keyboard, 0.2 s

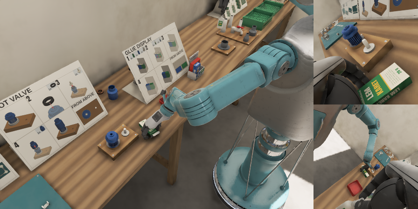R 331 479 1135, -3 100 -6, -49 -7 -87, 0, tips 15 37 124, 16 55 125, 6 45 63. L -22 852 673, -8 99 11, 79 0 62, 55, tips 15 -12 125, 21 -82 126, 4 -82 125. Base. Camera 1628, 0 71 71, 100 0 0

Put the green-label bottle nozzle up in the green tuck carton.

L> x9 thumb 0 -5 0 index 0 5 0 middle 0 5 0
